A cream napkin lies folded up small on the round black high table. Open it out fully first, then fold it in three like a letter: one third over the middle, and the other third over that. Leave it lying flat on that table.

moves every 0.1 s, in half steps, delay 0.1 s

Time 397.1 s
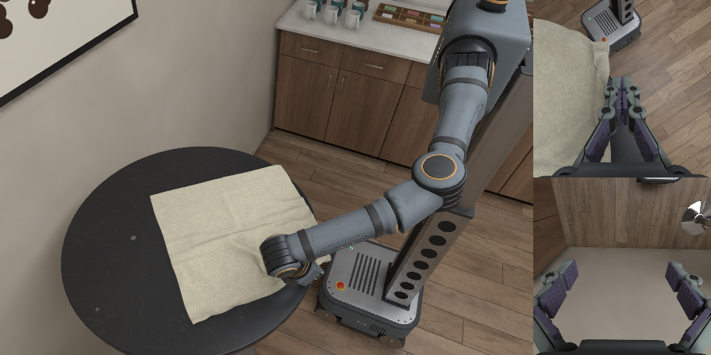C547 R594623596500600500462500407106e673551580 L541701364544582536558504419000e589627370

L453458491520486525508
L431458511503496525513
L411464538484508525500
L400470557470514524514
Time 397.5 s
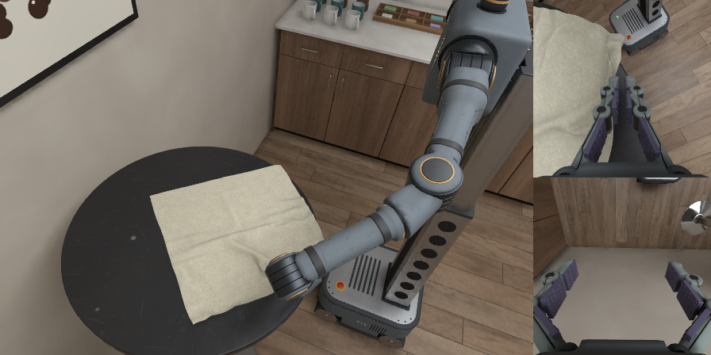C547 R594623596500600500462500407106e673551580 L534695362529582550563522426006e586628372

L395478571463518524500
L395482575461518525515
L395486578461516527500
L395490578463514528511
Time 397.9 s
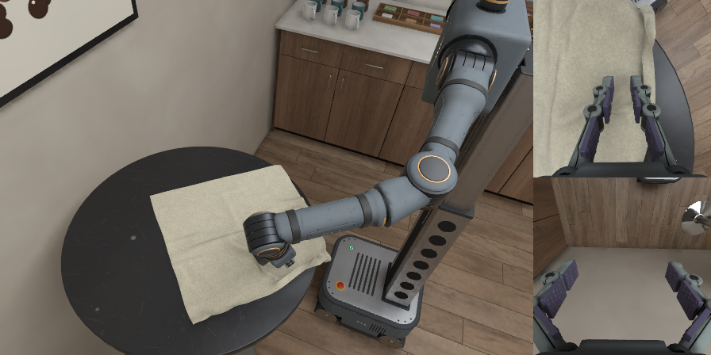C547 R594623596500600500462500407106e673551580 L520692371524591534555516418025e584630373

L396494581466512528500
L395496582468510527510
L396502588472508525500
L397506591474508522510
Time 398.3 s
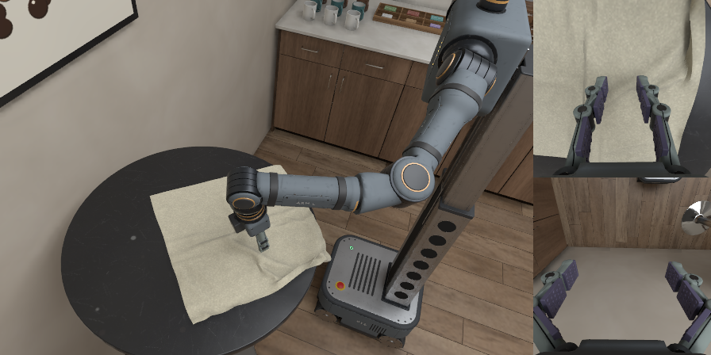C547 R594623596500600500462500407106e673551579 L503692383512598514547507412043e576642384

L400510590478506519500
L400512590481506519510
L402514589484506521500
L403516588487508520510
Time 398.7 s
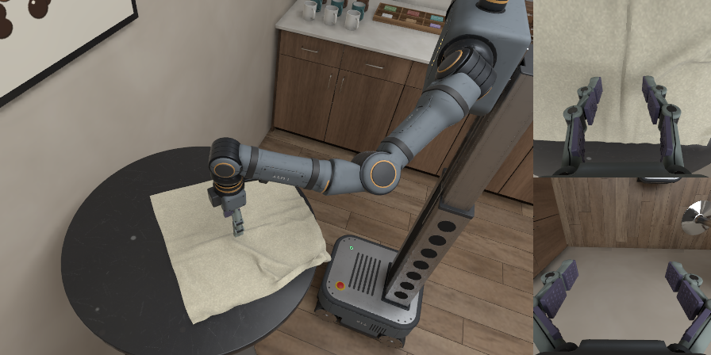C547 R594623596500600500462500407106e673551580 L489693395504600504544502410057e568648397

L405518589487508520500
L407518585490508520506
L421524575491506518500
L438532560493506515500
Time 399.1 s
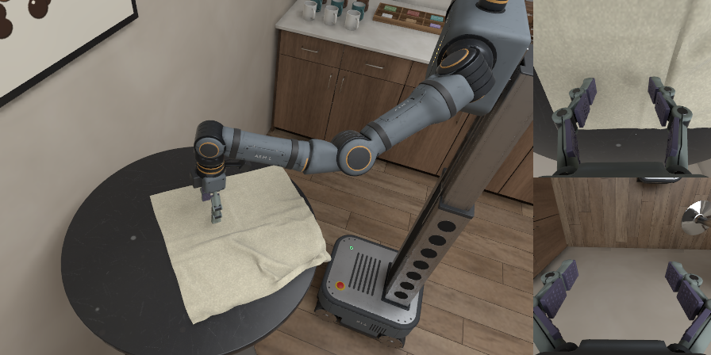C547 R594623596500600500462500407106e673551580 L474696407494600498541500409070e558648413

L461540539
L482542521
L495532508
hold
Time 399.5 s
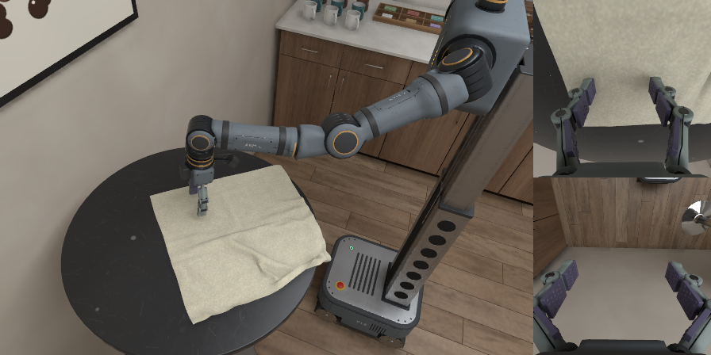C547 R594623596500600500462500407106e673551580 L465702415488599495539500408070e554644422

L504508500499500502500
hold
hold
hold
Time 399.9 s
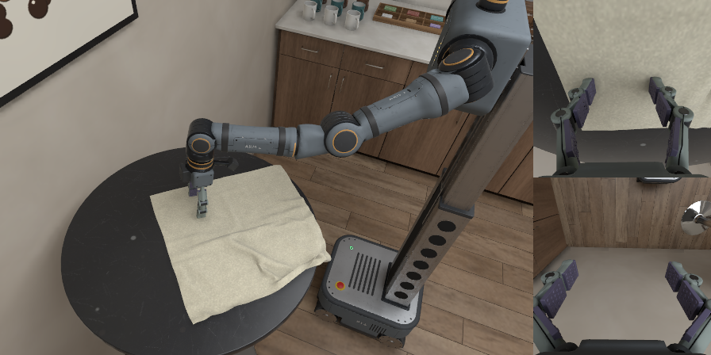C547 R594623596500600500462500407106e673551580 L465703415487599495539500408070e554644423

L500504519500506500500
L495504537500512500500
L492504554500518500500
L491504563500520500500
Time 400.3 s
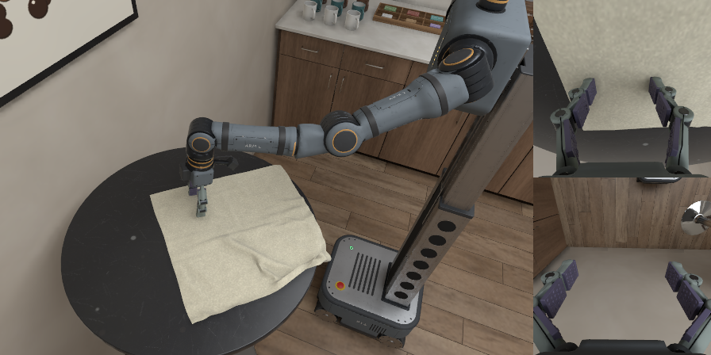C547 R594623596500600500462500407106e673551580 L464703418487599495536500407070e553644425

L490504567500522500500
L490504567501522498500
L490502567501522498500
L491502563501520498500
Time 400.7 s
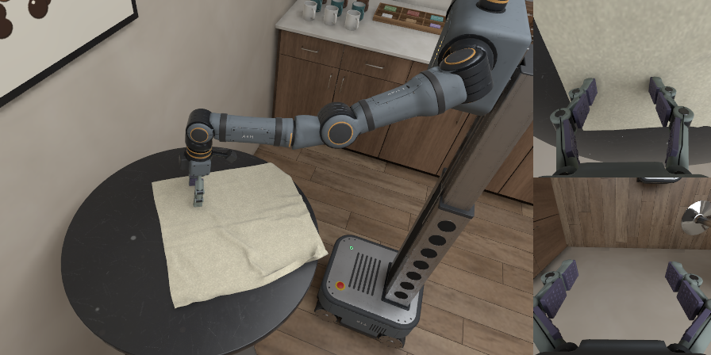C547 R594623596500600500462500407106e673551580 L462703427486599496526500403070e551641431

L495502549
hold
L503502514500504500500
hold
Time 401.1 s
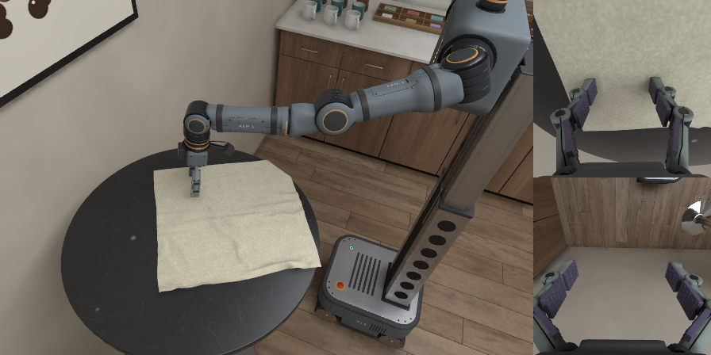C547 R594623596500600500462500407106e673551580 L460703434487599497519500402070e549637434

hold
hold
L508476491502500501494
L508450479502500501490
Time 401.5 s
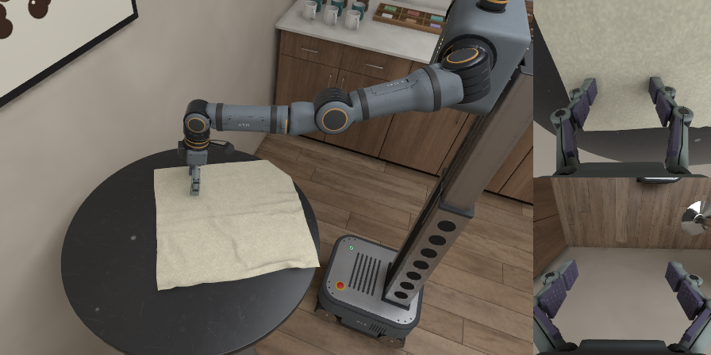C547 R594623596500600500462500407106e673551580 L460703435487599497518500402069e549637435

L508436450500500504500
L512438422498500506486
L514454397499500509500
L514468381498498511496
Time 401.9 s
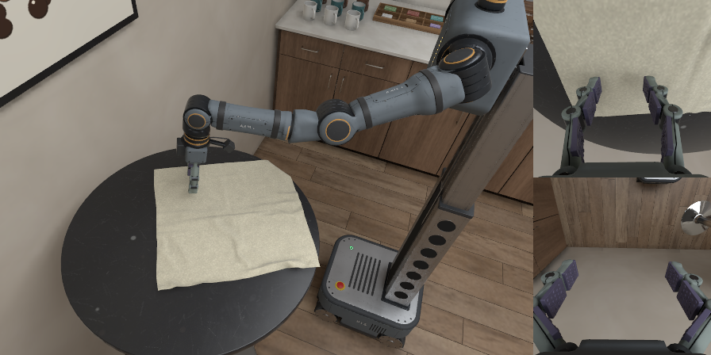C547 R594623596500600500462500407106e673551580 L461694426484599497518500402055e552643427

L512476374499498513500
L509480371497498512495
L508482372498498515500
L507486371496498517495
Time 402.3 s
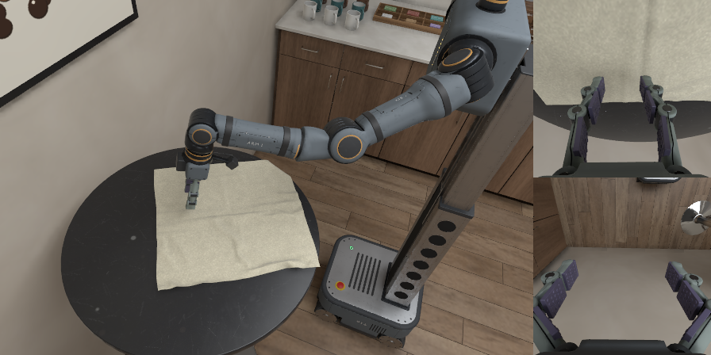C547 R594623596500600500462500407106e673551580 L462691407477597496520500402046e556645415

L505488373495498518500
L504492372496500521495
L502498371494500525500
L499502371494500527495
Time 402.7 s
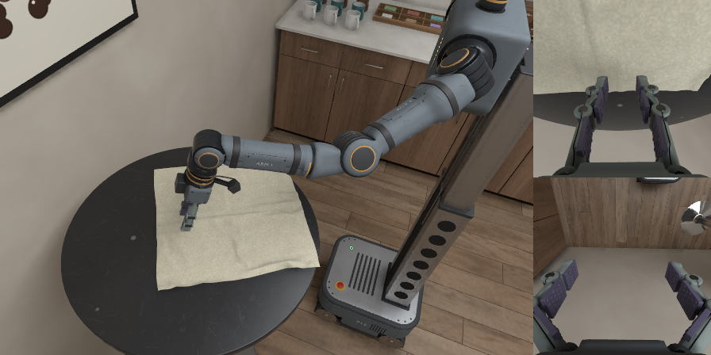C547 R594623596500600500462500407106e673551580 L462690388468594494520500402037e561644404

L497506372493500529500
L495508374492500531495
L495510374494500532500
L494508380492498531500
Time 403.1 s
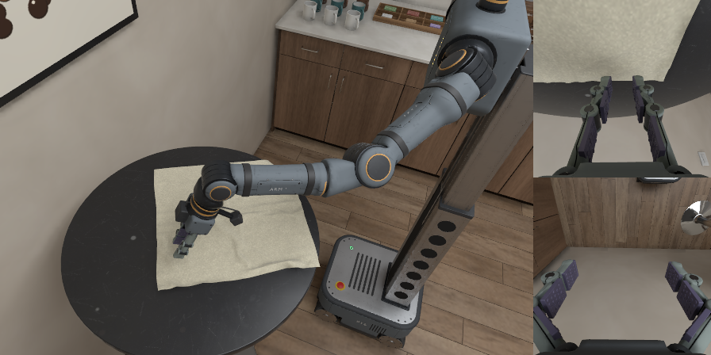C547 R594623596500600500462500407106e673551580 L461692369454588491520500402027e566643395

L497504408495498523500
hold
L502498478497500508500
hold
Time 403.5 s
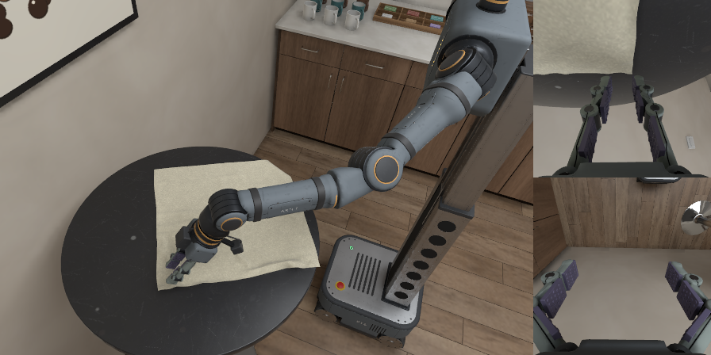C547 R594623596500600500462500407106e673551580 L460693357446583489520500402027e567641392

hold
hold
L492512495498498511500
L480526487496498521500
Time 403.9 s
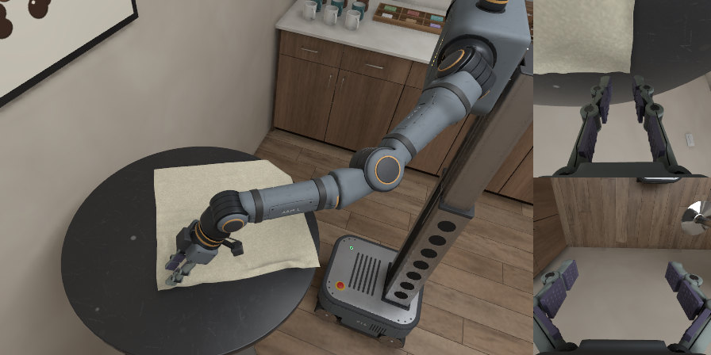C547 R594623596500600500462500407106e673551580 L460693357445583489520500402027e568641391

L475538484494496527500
L476538485494496525500
L485536490495498518500
L492530497498498511496
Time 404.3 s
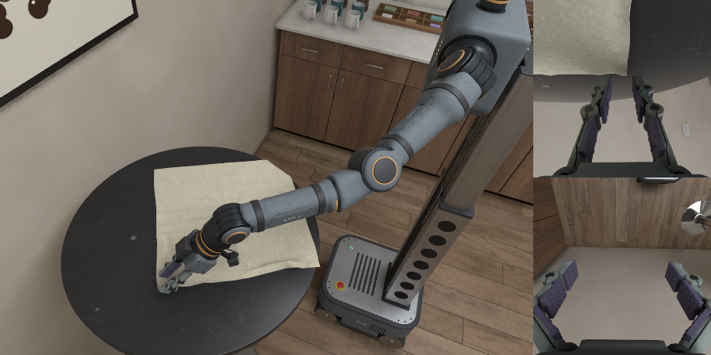C547 R594623596500600500462500407106e673551580 L456699354436576486522500402027e567643393

L499520502498500506500
L503510507499500502490
L503502507
L505500508500500500493
